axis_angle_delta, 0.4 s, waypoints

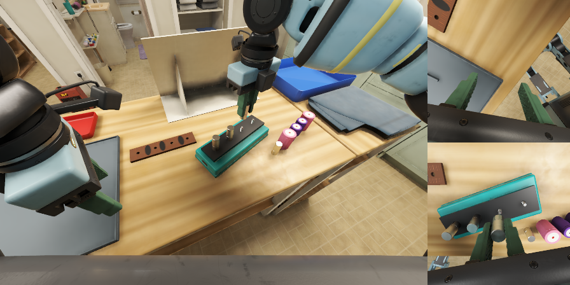R 530 -85 139, 0 1 -100, 57 -82 -1, 19. L 306 184 146, 0 0 -100, -75 -66 0, 66. Base. Head 0 51. Camera 216 0 382, 63 0 -77, 0 -100 0

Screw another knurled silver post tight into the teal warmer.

right position: -0.1 -0.2 -2.8; rotation: 0.00 0.12 -0.99 0.1; gripper: 1.3
left position: 0.0 0.0 0.0
